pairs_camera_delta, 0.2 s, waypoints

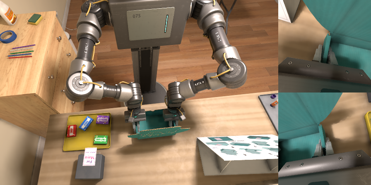R -13 209 912, 8 88 46, -99 11 -3, 9. L 195 203 928, 7 87 49, -99 11 -4, 18. Base. Camera 1775, -3 -49 -87

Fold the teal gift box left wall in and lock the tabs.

R: position x=+1 y=-1 z=-1 rotation rx=+0.1 ry=+0.4 rz=-0.6 grip=-3 | L: position x=+0 y=-10 z=-10 rotation rx=-1.8 ry=+0.4 rz=-0.7 | base forward=+0 left=+0 turn_left=+0.0
